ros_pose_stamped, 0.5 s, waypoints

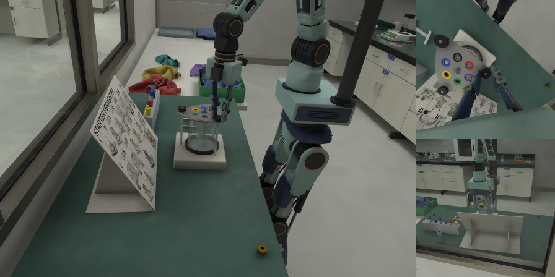R 371 221 206, 0 0 -100, -80 60 0, 27. Base. Camera 478 1139 642, -7 -86 -50, -100 4 8
pose: {position: {x: 0.3710, y: 0.2208, z: 0.2065}, orientation: {x: 0.449, y: -0.893, z: 0.000, w: 0.001}}
gripper: {position: 0.0266}
base: {forward: 0.0000, left: 0.0000, turn_left: 0.000}

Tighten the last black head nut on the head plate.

pose: {position: {x: 0.3710, y: 0.2210, z: 0.2066}, orientation: {x: 0.364, y: -0.931, z: 0.000, w: 0.001}}
gripper: {position: 0.0000}
